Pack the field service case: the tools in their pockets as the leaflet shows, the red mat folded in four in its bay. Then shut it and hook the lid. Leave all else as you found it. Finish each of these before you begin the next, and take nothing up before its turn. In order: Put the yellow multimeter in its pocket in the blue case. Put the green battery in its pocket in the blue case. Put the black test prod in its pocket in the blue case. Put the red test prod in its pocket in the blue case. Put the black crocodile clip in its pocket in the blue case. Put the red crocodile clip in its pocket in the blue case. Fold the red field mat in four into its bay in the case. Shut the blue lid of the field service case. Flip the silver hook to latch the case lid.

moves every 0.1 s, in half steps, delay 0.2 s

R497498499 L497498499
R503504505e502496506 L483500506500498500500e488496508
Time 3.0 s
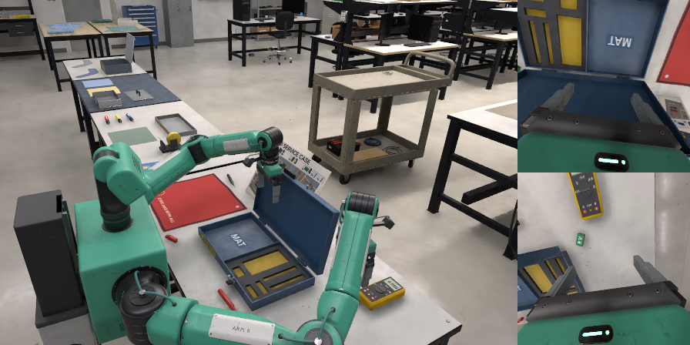C527 R568690462500600500543500410110e533674385 L509683555500600500457500590110e438662605

R515512512500500500497e502486511 L462500515500496500500e464484521
R526520522500498500500e504478517 L438504530500492500500e433472533
R537528528e505472526 L424506544500488500500e409462539
R541532531499498498500e503470531 L421508555500488500500e395458536
R541532531501498497497e504478536 L426508559500488500500e402474532
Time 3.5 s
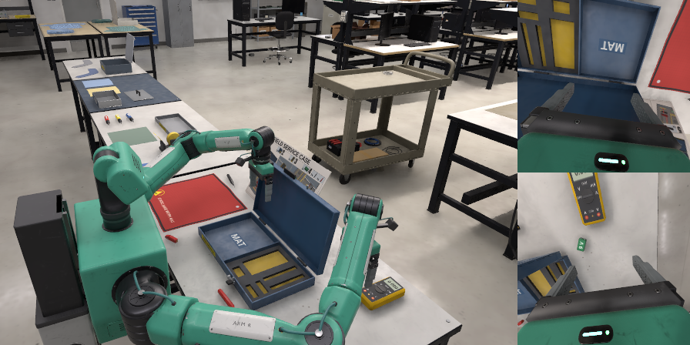C527 R572694465499600500544500410107e533671386 L500684560500600500453500588110e430658609

R543532530502498499507 L436508563500486500500
R544532529 L448506567498486501500
R544534529500498500500 L456508573498486501500
R544534529501496497497 L458508575500484500500e437518517
R539532527501496497507 L456508576500484500500
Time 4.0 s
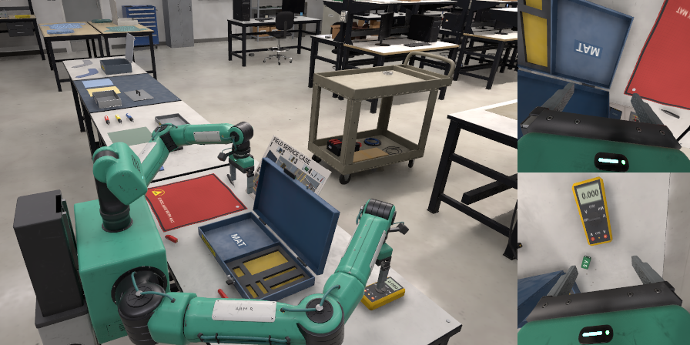C527 R585703474499600500546500411104e535668396 L483687577500600499442501581110e404655618

R534528523 L456508576501484502500
R526522519 L455508578503484501500
R520516513 L454510580502484499500
R512508507 L454510577500484500500e446516504
R503502501500498500503 L461508570500486500500
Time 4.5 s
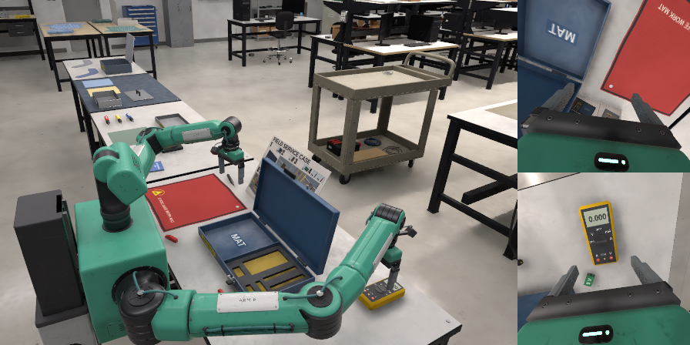C527 R595712481500600500547500412101e536671409 L470690601500600500429500571110e383662622

L472504553500488500500
R498500497500500500496 L482500538501492502500
L490498521503496501500
hold
hold
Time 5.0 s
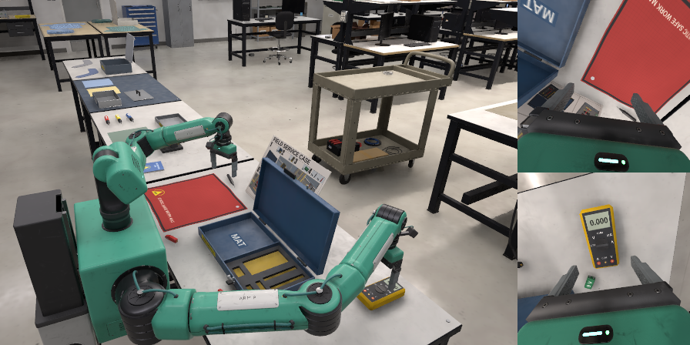C527 R595712481500600500548500412100e536671410 L463691615500600499423500564110e375665622

L499496498500500500500
hold
hold
L498498497
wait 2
R498496497 L498496494
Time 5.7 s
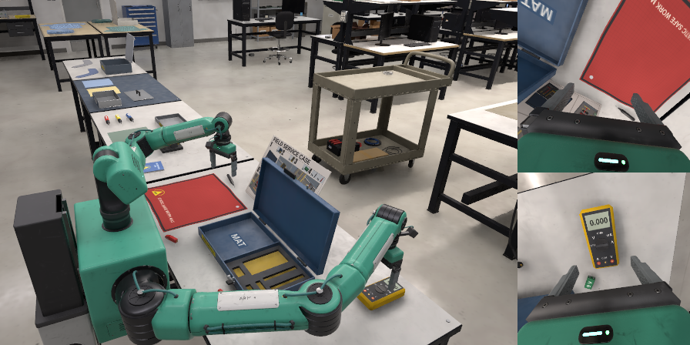C527 R595712481500600500548500412100e536671410 L463691615500600500423500563110e374665622

hold
hold
hold
R504510500
R514522503
R521536508
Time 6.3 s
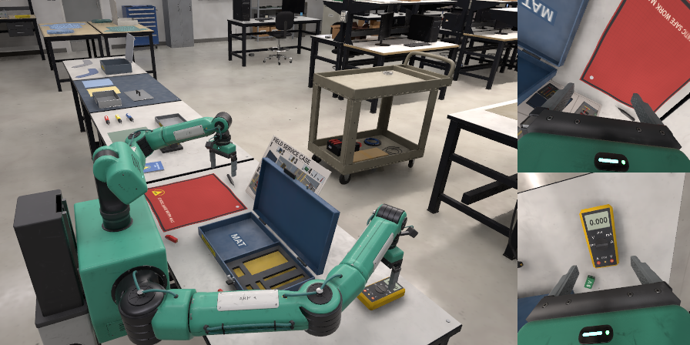C527 R595712481500600500548500412100e536671410 L463691615500600500423500563110e374665622

R523544509500500500503
R514550507
R506552501502500499493
R502548499
R502542499500500500494
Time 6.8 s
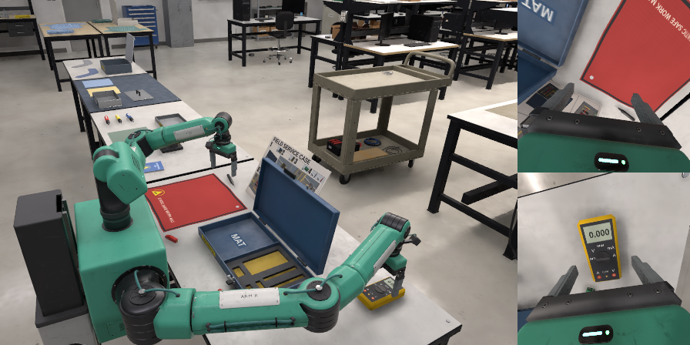C527 R600724484499600500548500412103e536677416 L463691615500600500423500564110e374665622

R503530501
R500522500
R499510498
R498502497
hold
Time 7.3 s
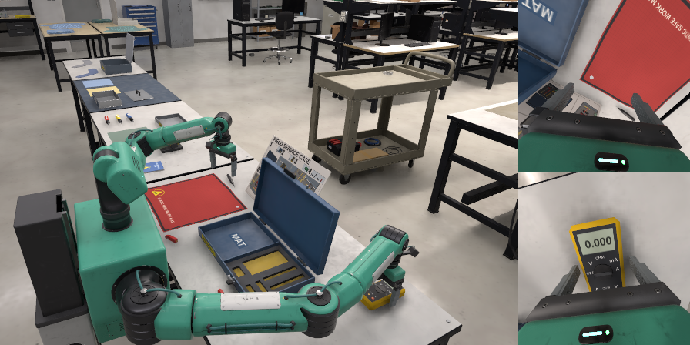C527 R601733484499600500548500412095e536680417 L463691615500600500423500563110e374665622

hold
R499498498502500499493
hold
R498498497500500500493
hold
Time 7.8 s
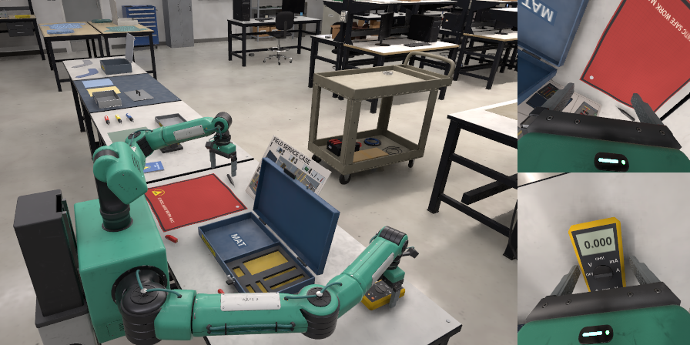C527 R601733484500600500548500412089e536681416 L463691615500600500423500563110e374665622

R499498498500500500493
hold
R498498497500502500493
hold
R498498497500500500500
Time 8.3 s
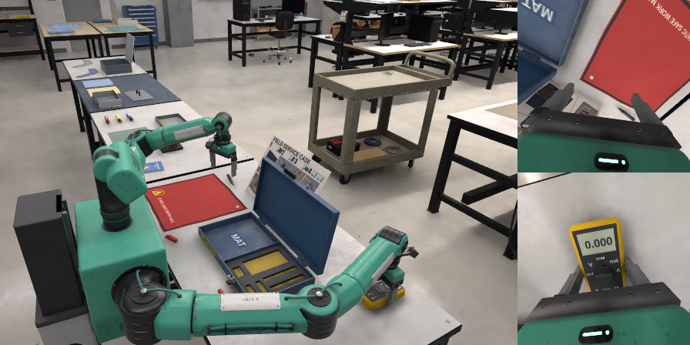C527 R601733484500600500548500412075e536681416 L463691615500600500423500563110e374665622

hold
R498498497500500500493
R498498497500500500504
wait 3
R499498498
hold
hold
R496476498
R492452495
R482438490
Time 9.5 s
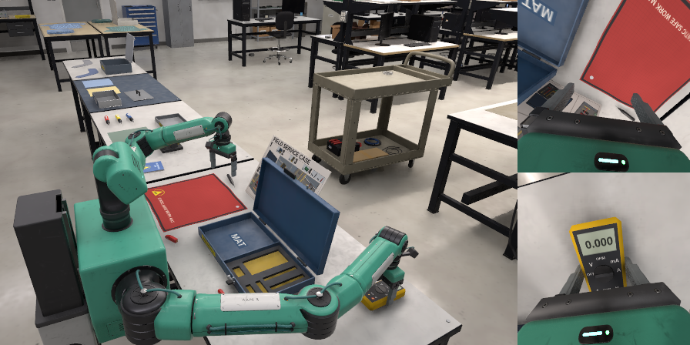C527 R601733484500600500548500412074e536680416 L463691615500600500423500563110e374665622

R469438482
R454444472
R440454465
R426464459
R419470455
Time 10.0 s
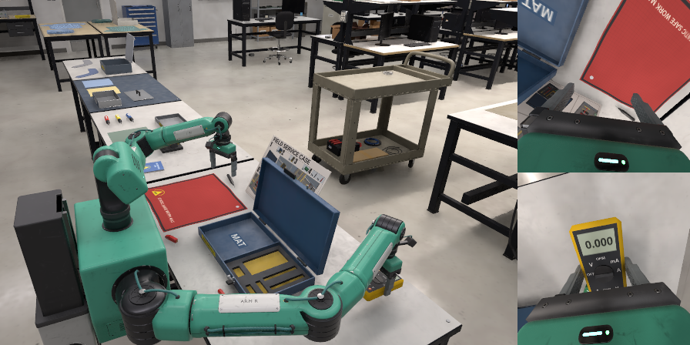C527 R595720481500600500548500412074e536675408 L463691615500600500423500563110e374665622

R415480457
R416490461
R411496464e485500439
R405498466
R402498470
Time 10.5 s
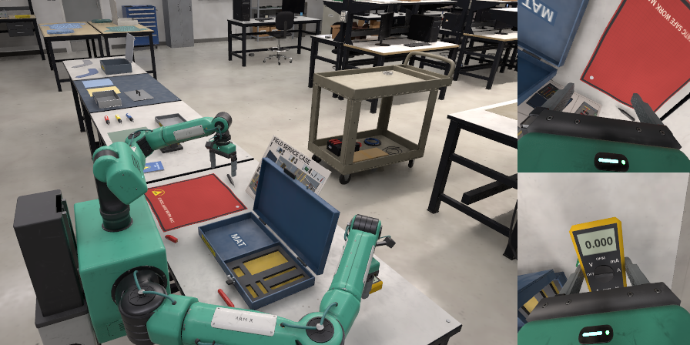C527 R574714470500600500548500412074e533674387 L463691614500600500423500563110e374665622

R407500477
R417502489
R428500503
R431500523500498500500
R429500541e512492533
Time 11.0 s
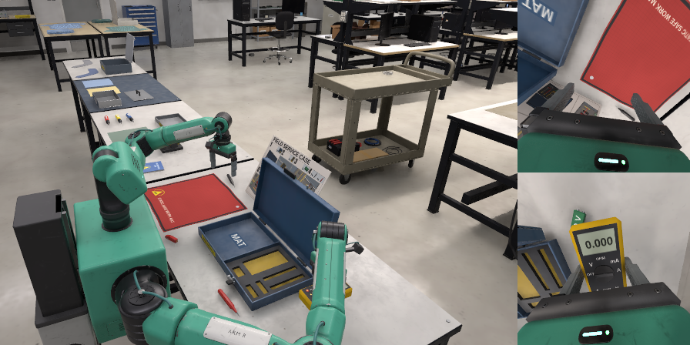C527 R549714463500600500548500412074e529674374 L463691614500600500423500563110e374665622

R428500555500496500500
R432498565
R441498571
R449498573501498502500
R453500575
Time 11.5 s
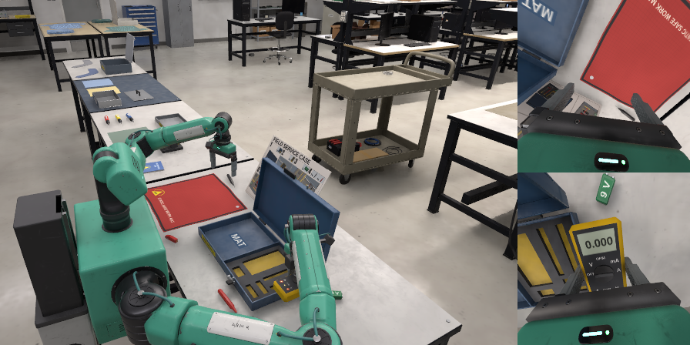C527 R531715475501600500549500413074e532673383 L463691615500600500423500564110e375665622

R456502576e512494585
R457504577
R459504576
R461506572
R464506570
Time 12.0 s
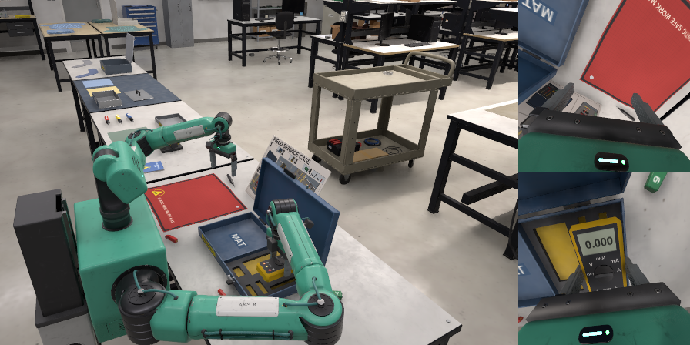C527 R518716496500600500550500413074e536672406 L463691615500600500423500563110e374665622

R469512563
R473518551
R480518536
R489514524
R495508510
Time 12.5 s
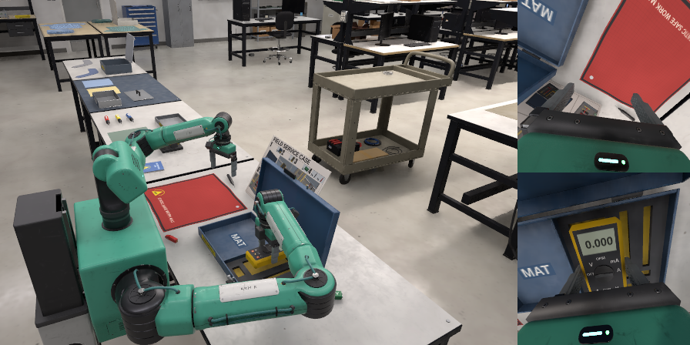C527 R509720515500600500550500414074e535674426 L463691615500600500423500563110e374665622

hold
hold
hold
R498502497
R497508499
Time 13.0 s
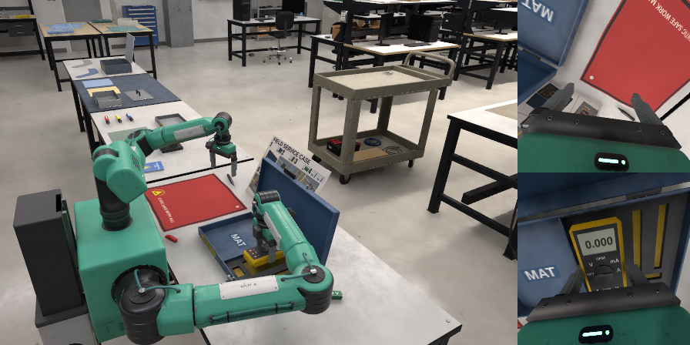C527 R508723518500600500550500414074e535675430 L463691615500600500423500564110e374665622

R497512499
R496514500
R496512500
R497506499
R499502498
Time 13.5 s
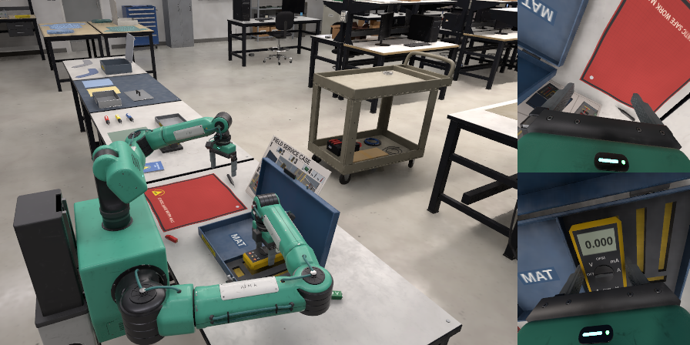C527 R507726519500600500550500414074e535677430 L463691615500600500423500563110e374665622

hold
hold
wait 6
R501496494
R502496492
R500498493
